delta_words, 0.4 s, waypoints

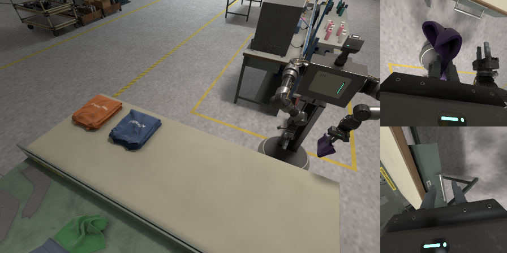R 743 1208 956, -31 72 -62, 26 69 68, 38. L 957 1033 868, -12 99 7, -89 -14 43, 13. Base. Camera 2016, 1 72 70, 100 -2 0

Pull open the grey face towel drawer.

R right 39 down 64 near 95 tipnear 13 cw 3 tipleft 3 open 3 L right 0 tipaway 0 close 5
